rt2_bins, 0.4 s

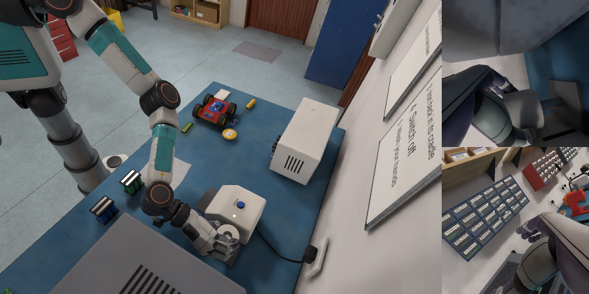R 477 6 454, 46 87 -17, 89 -45 13, 93, tips 15 -10 122, 21 103 119, 4 105 123, -13 105 119, -28 101 98. L 576 500 90, -4 81 -58, -99 -10 -7, 58, tips 15 -9 123, 21 -82 123, 4 -82 124, -13 -80 120, -27 -77 107. Camera 794 398 740, -63 20 -75, 26 97 5

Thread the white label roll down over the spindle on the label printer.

0 128 128 128 128 128 128 0 128 128 128 128 128 128 128 128 128 128 128 128 128 128 128 128 128 101 128 128 128 136 128 128 128 128 128 128 128 128 128 128 128 128 128 128 128
